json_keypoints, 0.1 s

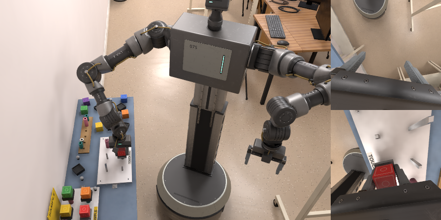R 415 -324 53, -1 1 -100, 46 -89 -1, 47. L 465 351 371, 0 0 -100, 0 100 0, 110. Base. Camera 1271 253 1359, -67 -26 -70, -38 93 2
{"right": {"points": [415.5, -325.1, 172.8, 399.1, -294.6, 53.1, 430.2, -353.9, 52.5]}, "left": {"points": [464.7, 351.3, 491.3, 464.7, 416.3, 371.3, 464.7, 286.3, 371.3]}, "base": [0.0, 0.0, 0.000]}

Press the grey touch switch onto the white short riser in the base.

{"right": {"points": [414.6, -324.8, 165.7, 400.5, -298.9, 45.9, 427.0, -349.4, 45.4]}, "left": {"points": [464.6, 351.4, 491.3, 464.6, 416.4, 371.3, 464.6, 286.4, 371.3]}, "base": [-0.1, 0.0, 0.000]}
